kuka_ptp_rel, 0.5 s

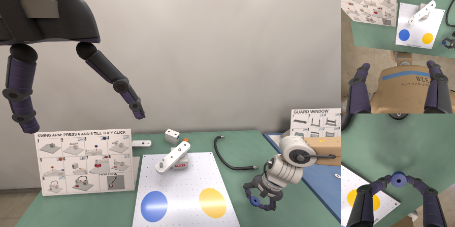R joints 86 71 -121 119 -58 -18 -77, 246 -415 51, 0 1 -100, -87 -49 -1, 29, tips 0 -22 146, 0 24 146. L joints 171 -7 -126 81 -61 85 -96, 276 64 545, 0 0 -100, 0 -100 0, 126, tips 0 75 146, 0 -74 147. Torso joints 574. Base. Camera 102 -23 660, 80 -18 -58, -22 -98 0

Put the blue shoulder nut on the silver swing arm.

R: PTP_REL {A1 6.24, A2 -16.68, A3 5.43, A4 -5.95, A5 -8.35, A6 9.39, A7 -18.81}
R: GRIP(14.3)
L: PTP_REL {A1 0.04, A2 -0.05, A3 0.05, A4 -0.03, A5 -0.02, A6 0.03, A7 0.04}
